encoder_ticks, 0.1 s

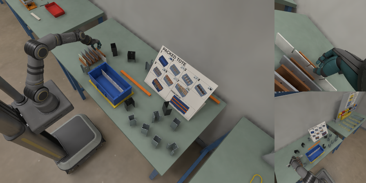R joints -17 26 1 94 -25 27 37, 576 143 85, 0 0 -100, 100 -1 0, 12, tips 13 27 105, 18 52 105, 3 51 105. Torso joints 505. Base. Camera 135 -785 1031, 36 38 -85, 73 -68 0
1859,2341,2061,3116,1764,2357,2472,12,13,27,105,18,52,105,3,51,105,505,0,0,2048

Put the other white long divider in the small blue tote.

1855,2344,2058,3118,1761,2352,2478,12,13,26,105,18,52,105,3,51,105,505,0,0,2048
